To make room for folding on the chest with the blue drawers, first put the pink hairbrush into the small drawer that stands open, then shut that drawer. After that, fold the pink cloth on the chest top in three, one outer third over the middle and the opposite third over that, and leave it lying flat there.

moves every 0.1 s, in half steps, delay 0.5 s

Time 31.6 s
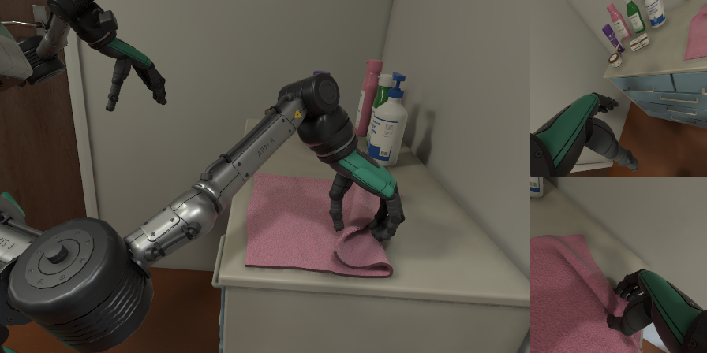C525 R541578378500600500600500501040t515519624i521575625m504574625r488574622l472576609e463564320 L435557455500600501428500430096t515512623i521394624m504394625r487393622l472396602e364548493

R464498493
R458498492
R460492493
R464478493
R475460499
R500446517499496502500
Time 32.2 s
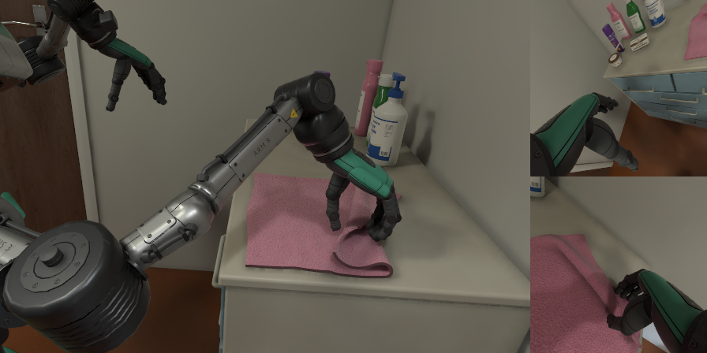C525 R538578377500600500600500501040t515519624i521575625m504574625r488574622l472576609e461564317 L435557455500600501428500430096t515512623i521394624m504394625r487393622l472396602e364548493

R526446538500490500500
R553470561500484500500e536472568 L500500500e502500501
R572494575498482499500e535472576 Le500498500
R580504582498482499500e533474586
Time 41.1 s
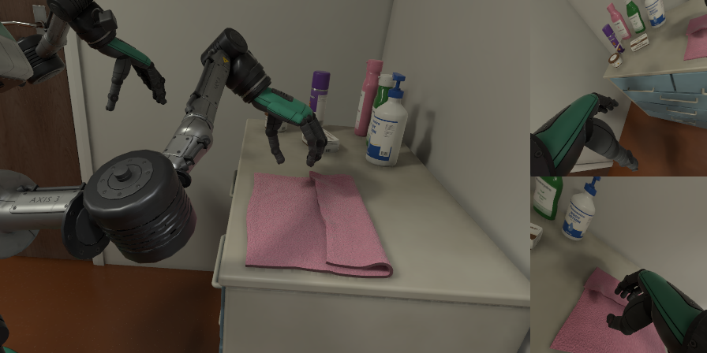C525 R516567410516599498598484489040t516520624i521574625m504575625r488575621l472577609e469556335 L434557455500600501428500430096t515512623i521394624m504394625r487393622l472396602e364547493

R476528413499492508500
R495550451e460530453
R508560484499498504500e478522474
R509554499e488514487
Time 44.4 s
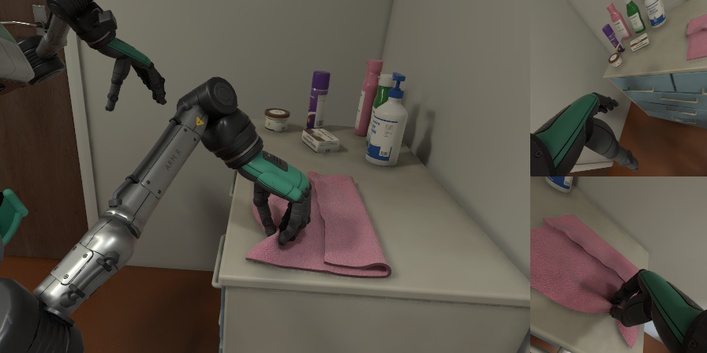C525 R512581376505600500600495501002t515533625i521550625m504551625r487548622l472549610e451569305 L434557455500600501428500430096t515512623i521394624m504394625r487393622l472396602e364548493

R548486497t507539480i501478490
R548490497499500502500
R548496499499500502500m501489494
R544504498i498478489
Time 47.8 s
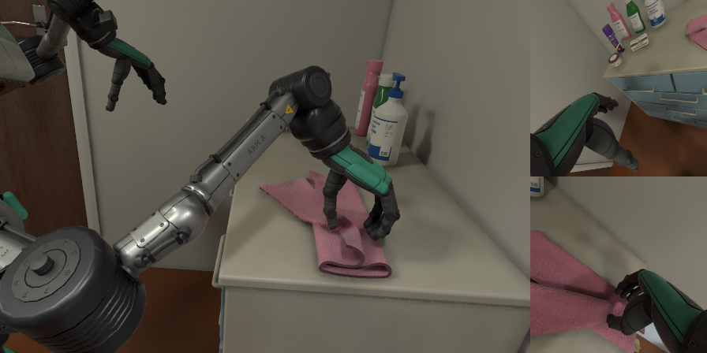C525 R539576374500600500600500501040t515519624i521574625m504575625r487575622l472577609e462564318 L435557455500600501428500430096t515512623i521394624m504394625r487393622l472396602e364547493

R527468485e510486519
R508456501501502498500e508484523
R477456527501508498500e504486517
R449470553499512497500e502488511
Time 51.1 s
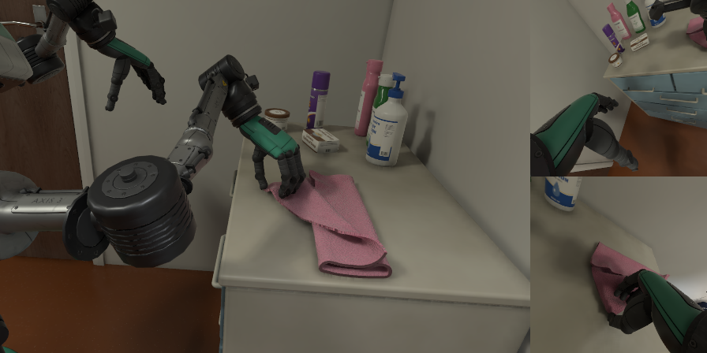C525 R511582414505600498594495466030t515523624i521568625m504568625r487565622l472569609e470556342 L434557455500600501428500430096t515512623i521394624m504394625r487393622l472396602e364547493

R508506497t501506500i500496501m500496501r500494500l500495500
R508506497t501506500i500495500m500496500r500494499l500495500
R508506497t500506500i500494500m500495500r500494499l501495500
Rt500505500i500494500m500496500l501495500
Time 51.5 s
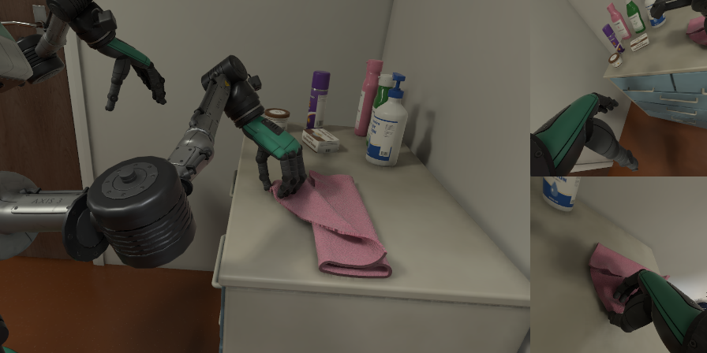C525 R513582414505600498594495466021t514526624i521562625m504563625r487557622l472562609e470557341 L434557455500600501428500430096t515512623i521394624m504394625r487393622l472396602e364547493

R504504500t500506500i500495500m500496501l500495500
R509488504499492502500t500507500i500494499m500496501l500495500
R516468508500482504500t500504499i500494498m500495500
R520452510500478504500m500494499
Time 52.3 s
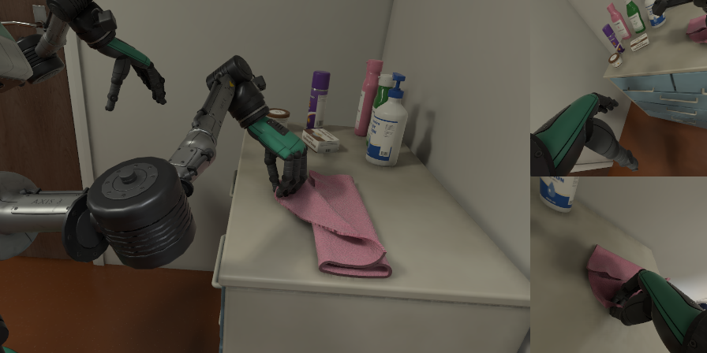C525 R515581413505600498595495468004t515534626i521553626m504553626r487547621l472551609e470557342 L434557455500600501428500430096t515512623i521394624m504394625r487393622l472396602e364547493

R544482515500472500500
R550496515500472500500t505542478
R552502516500472500500
R552508516501474498500
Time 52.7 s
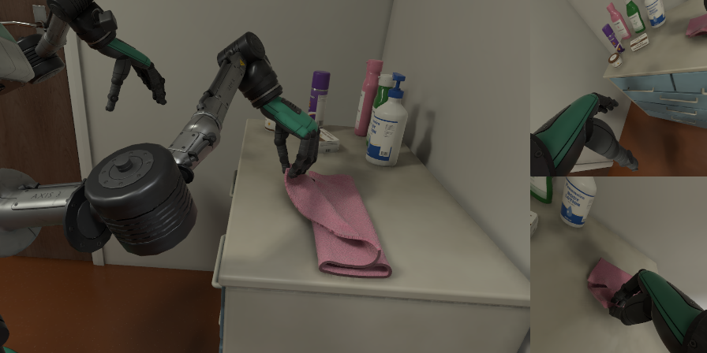C525 R519571416502600499599498484002t515535626i520552626m504551626r487547621l472549609e470553343 L434557455500600501428500430096t515512623i521394624m504394625r487393622l472396602e364547493

R550512515501476498500m502488494
R542522512503480499500
R535530509503482499500t504542477i497476488
R528534504501486498500e503508499
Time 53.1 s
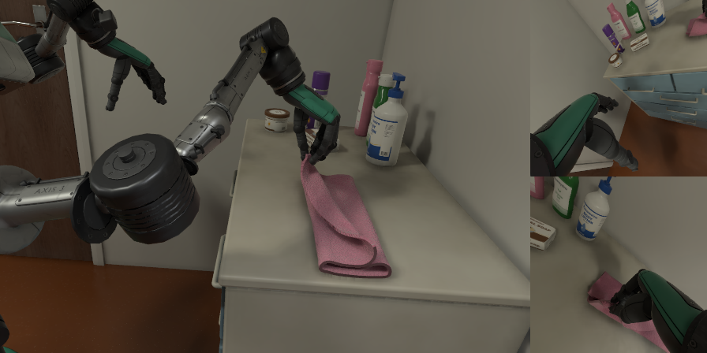C525 R527566419500600499600500503000t516537626i521551626m503551626r487547621l472549609e470552346 L434557455500600501428500430096t515512623i521394624m504394625r487393622l472396602e364547493

R525530503501490498500
R515518501501494498500
Rt503542478
hold
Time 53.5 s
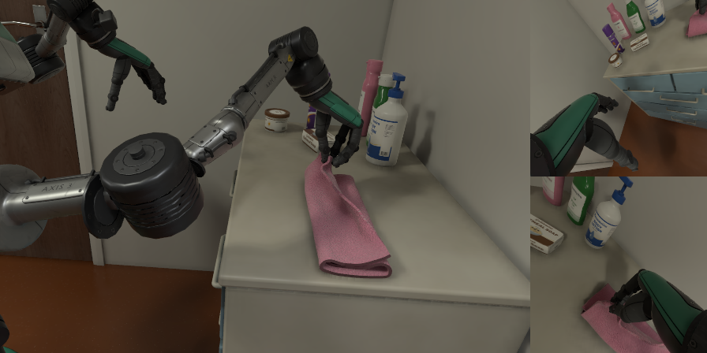C525 R537569422500600499598501520000t517537626i522552626m506551626r487547621l472549609e471553350 L434557455500600501428500430096t515512623i521394624m504394625r487393622l472396602e364547493

hold
hold
R500500500
hold
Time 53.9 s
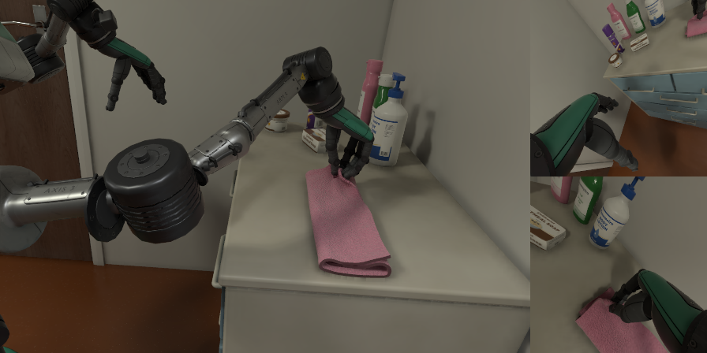C525 R542575423500600500596500528000t518538625i521552626m507551626r487547621l472549609e471555350 L435557455500600501428500430096t515512623i521394624m504394625r487393622l472396602e364547493

Rt502539479i497476489m498489494r500501501l500501500
Rt500524489i499489495m497498496r499509502l498508501
Rt498496498i500509499m498513499r499521502l498520501
Rt497481500i499519500m498517500r499527501l498524500
Rt497478499i498519499m499521499r500518499l501515500
Ri499516499m499514500r502510498l501509499
Rt500494499i500506499m499506500l502506499
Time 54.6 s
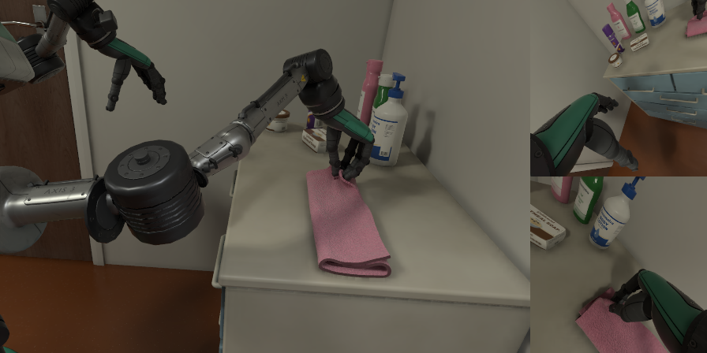C525 R543575423501600500596499528000t518538626i522553626m507552626r487547621l472549609e472555350 L435557455500600501428500430096t515512623i521394624m504394625r487393622l472396602e364547493

hold
hold
Rt500501500
hold
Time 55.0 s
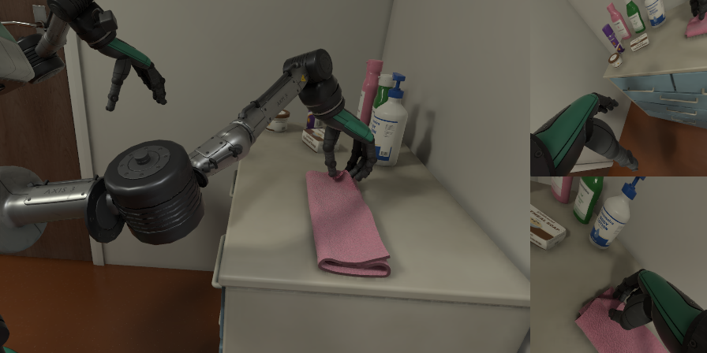C525 R543575423501600500596499528029t515525625i521569626m505568626r486572623l470571610e472555350 L435557455500600501428500430096t515512623i521394624m504394625r487393622l472396602e364547493

hold
hold
R502498501
R509500505
R521500512
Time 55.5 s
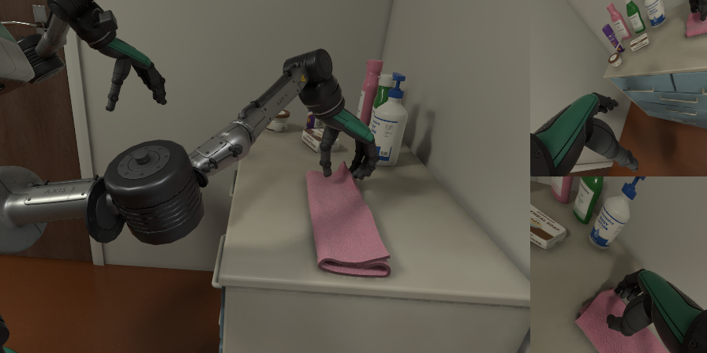C525 R543575423501600500596499528040t515519624i521575625m504574626r488575621l472577609e472555350 L435557455500600501428500430096t515512623i521394624m504394625r487393622l472396602e364547493

R530502518
R535502520
R535502520500500500500
R532508517
R525512514
R518512509
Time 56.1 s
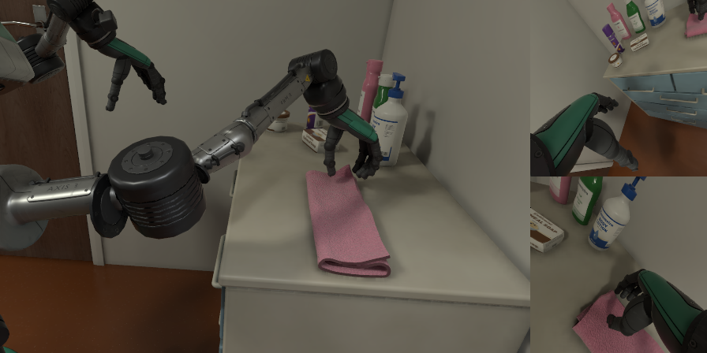C525 R546575425500600500596500528040t515519624i521575625m504574626r488575621l472577609e472554355 L435557455500600501428500430096t515512623i521394624m504394625r487393622l472396602e364547493

R510500506501500496500
R504470501502500494500
R491440496503500493500
R465428484503502493500
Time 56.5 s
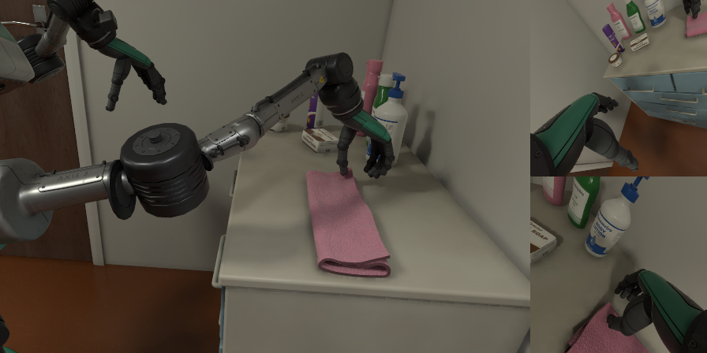C525 R552576428500600500596500528040t515519624i521575625m504574626r488575621l472577609e471554363 L434557455500600501428500430096t515512623i521394624m504394625r487393622l472396602e364547493

R440434473503502493500e502486423
R417452459503502493500e497492398
R403466452502502494500
R395476449500504496500
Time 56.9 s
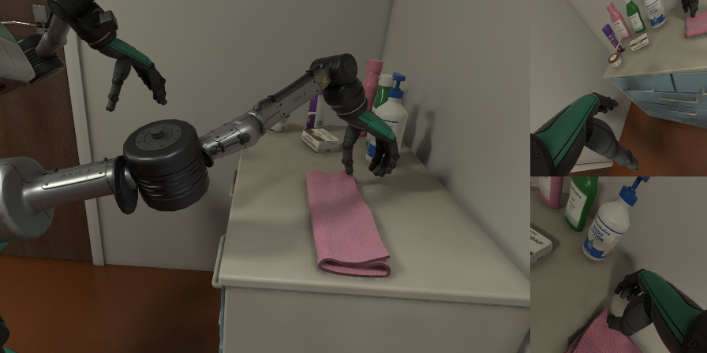C525 R554574429502600501596498528040t515519624i521575625m504574626r488575621l472577609e471553367 L435557455500600501428500430096t515512623i521394624m504394625r487393622l472396602e364547493

R395474449500504496500
R393476450499504497500
R394474448501502498500
R395474449501502498500
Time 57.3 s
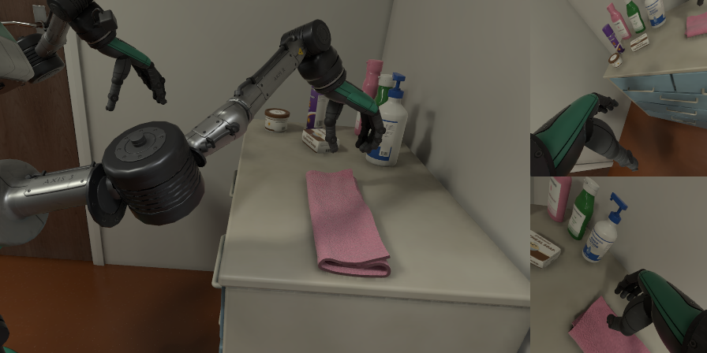C525 R539561422509600503596491526040t515519624i521575625m504574626r488575621l472577609e470551348 L434557455500600501428500430096t515512623i521394624m504394625r487393622l472396602e364547493

R397476450499504497500e480502452
R400478453499504497500
R409478458499502497500
R428484466500502500500
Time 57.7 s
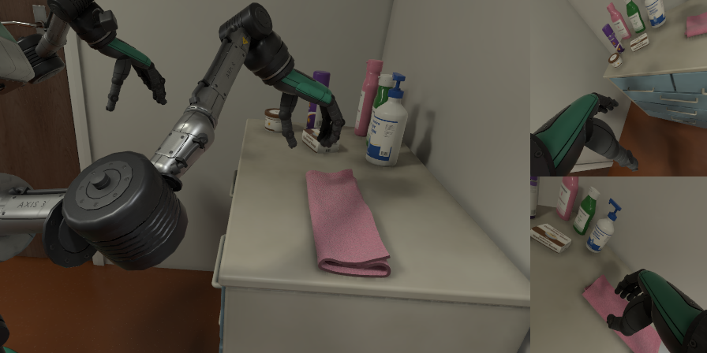C525 R520557413513599503596487524040t515519624i521575625m504574626r488575621l472577609e468553335 L435557455500600501428500430096t515512623i521394624m504394625r487393622l472396602e364547493

R451488477500502500500
R475494488
hold
hold
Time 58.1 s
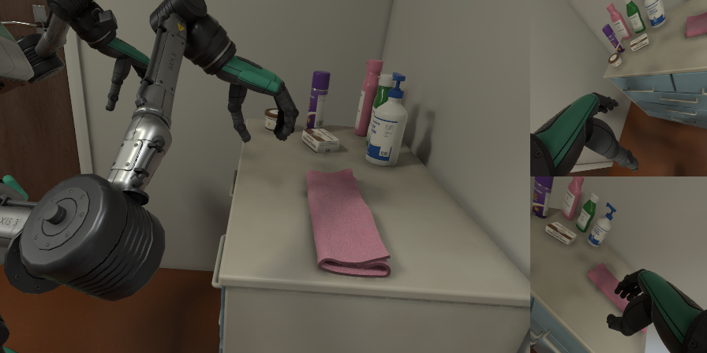C525 R500552404517598504596483522040t515519624i521575625m504574626r488575621l472577609e464554325 L434557455500600501428500430096t515512623i521394624m504394625r487393622l472396602e364547493

hold
hold
hold
hold
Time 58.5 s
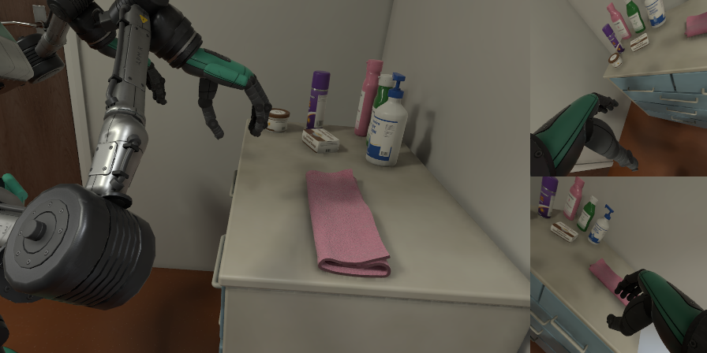C525 R491550400518598504596482521040t515519624i521575625m504574626r488575621l472577609e462555322 L434557455500600501428500430096t515512623i521394624m504394625r487393622l472396602e364547493

hold
hold
hold
hold
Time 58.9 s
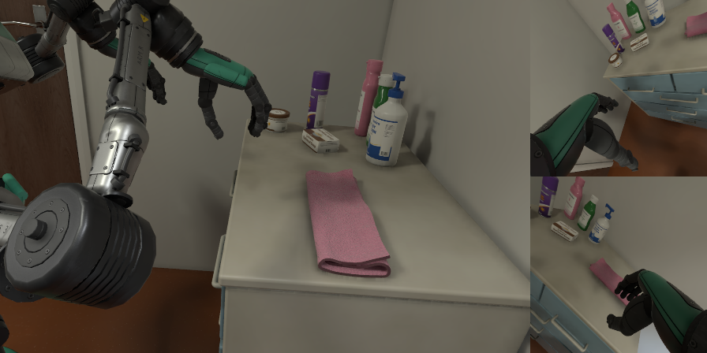C525 R491550400517598504596482521040t515519624i521575625m504574626r488575621l472577609e463555322 L435557455500600501428500430096t515512623i521394624m504394625r487393622l472396602e364547493

hold
hold
hold
hold
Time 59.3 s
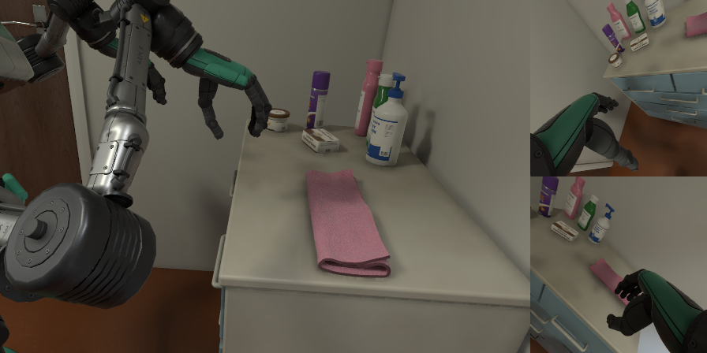C525 R491550400517598504596482521040t515519624i521575625m504574626r488575621l472577609e463555322 L435557455500600501428500430096t515512623i521394624m504394625r487393622l472396602e364547493

hold
hold
hold
hold
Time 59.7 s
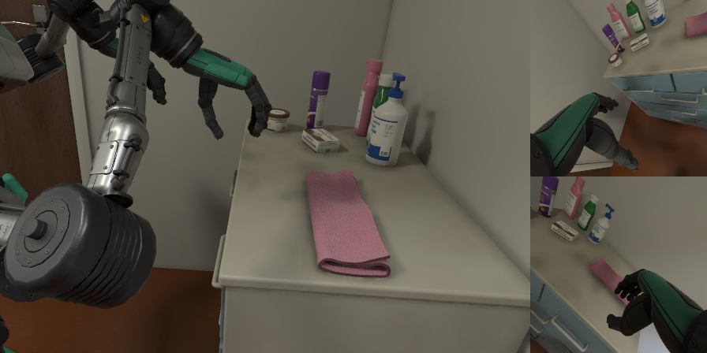C525 R491550400517598504596482521040t515519624i521575625m504574626r488575621l472577609e463555322 L435557455500600501428500430096t515512623i521394624m504394625r487393622l472396602e364547493

done
